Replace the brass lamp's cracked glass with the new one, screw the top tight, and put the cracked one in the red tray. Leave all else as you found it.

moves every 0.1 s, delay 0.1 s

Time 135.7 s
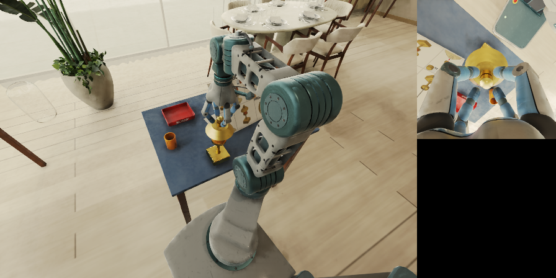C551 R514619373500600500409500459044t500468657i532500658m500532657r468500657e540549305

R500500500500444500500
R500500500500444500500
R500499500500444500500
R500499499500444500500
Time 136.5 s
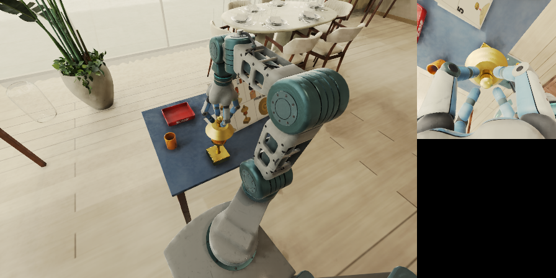C551 R514619373500600500528500404044t500468657i532500658m500532657r468500657e543549307

hold
hold
hold
Rt500512500i488500500m500489500r511500500
hold
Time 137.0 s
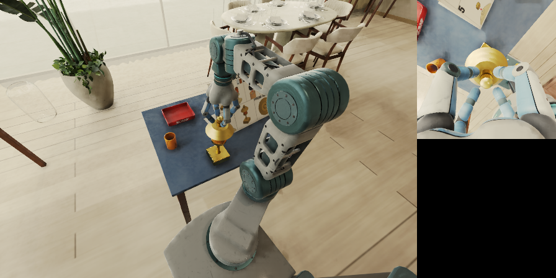C551 R514619373500600500529500404044t500468657i532500658m500532657r468500657e543549307

Rt500512500i487500500m500488500r511500500
Ri494500500m500489500r511500500
Rt500502499i498500499m500499500r500500501
Rt500507496i489500495m500491495r507500496
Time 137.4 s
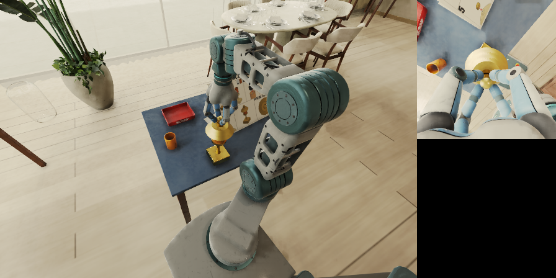C551 R514619373500600500529500404023t500479659i521500659m500521659r479500658e543549307

Rt500513493i480500489m500483490r516500490
Rt500512494i482500491r516500491
R500500500501502500500t500511495m500484492r515500492
R500499500500505500500r514500493
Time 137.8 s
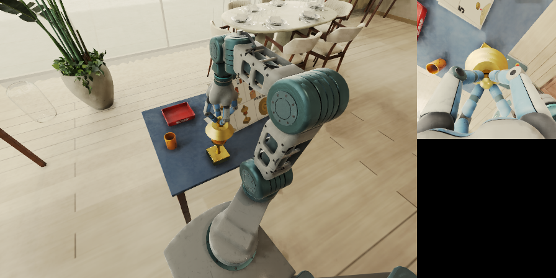C551 R514619373500600500529500404021t500480657i520500658m500520657r480500657e543549307

R500499500500515500500
R500500500500531500500
R499499500500543500500i483500491m500483491r515500492
R499499500500550500500t500512494i481500490m500481490r517500491
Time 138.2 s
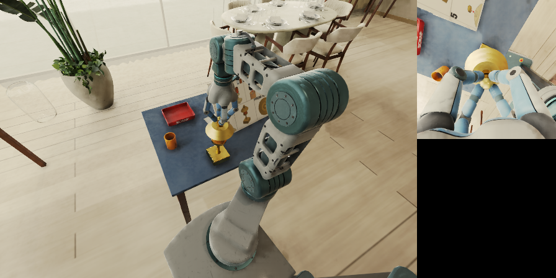C551 R514619373500600500505500400020t500481657i520500658m500520657r480500657e543549307

R500500500500553500500t500514493i478500488m500479488r519500489e499500499
R500499500500553500500m500478488r520500489
R500499500500553500500i477500487
R499499500500554500500
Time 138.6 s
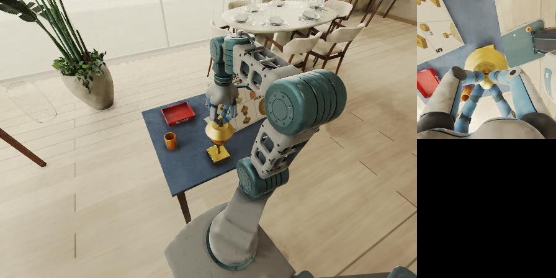C551 R514619373500600500435500424020t500481657i519500657m500520657r480500657e542549307

R499499500500554500500
R499499500500553500500
R499499500500553500500
R499499500500553500500
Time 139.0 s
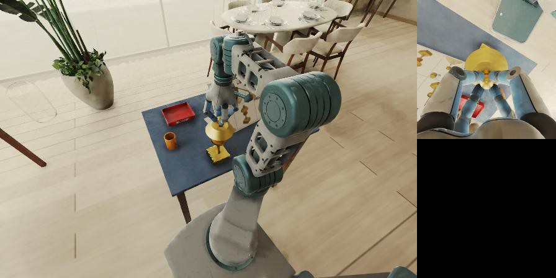C551 R514620373500600500400500493020t500481657i519500657m500520657r481500657e539549305

R499499500500553500500
R499499500500553500500
R499499500500553500500
R500499500500553500500e493501498
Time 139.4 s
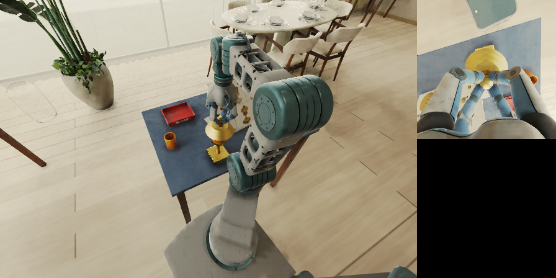C551 R514620373500600500424500565020t500481657i519500657m500520657r480500657e535550304

R500499500500554500500
R500499501500554500500
R500499501500553500500
R500499500500553500500
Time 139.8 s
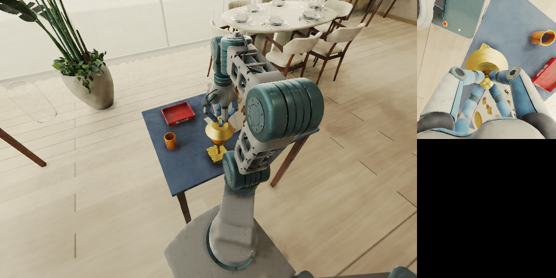C551 R514619373500600500493500600020t500481657i519500657m500520657r481500657e531550303

R500499500500554500500
R500499500500554500500
R500499500500553500500
R500499500500553500500e488500499
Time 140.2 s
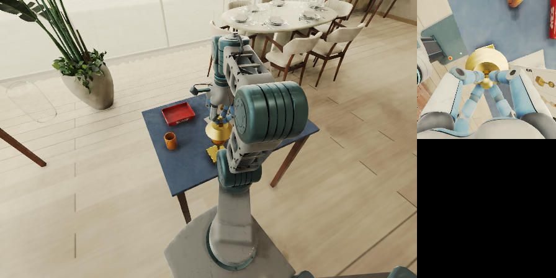C551 R514620373500600500566500575020t500481657i519500657m500520657r481500657e525550301

R500499500500553500500
R500499500500553500500
R500499500500553499500
R500499500500553499500
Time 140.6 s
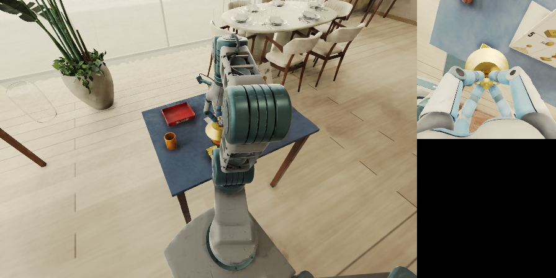C551 R514620373499600500600501507020t500481657i519500657m500520657r481500657e519550301

R500499500500553500500
R500499500500554500500e487500500
R500499500500542500500
R500499500500520500500
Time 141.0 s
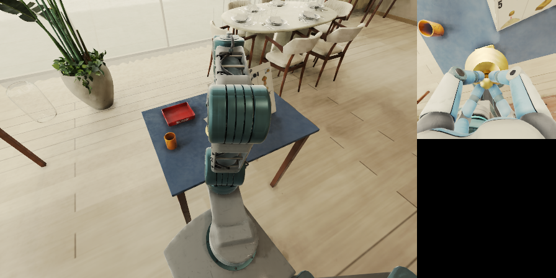C551 R514620373500600500575500434020t500481657i519500657m500520657r481500657e513550301

R500499500500505500500
Rt500511495i481500490m500481489r517500491
Rt500509496i485500492m500484491r514500493
hold
hold
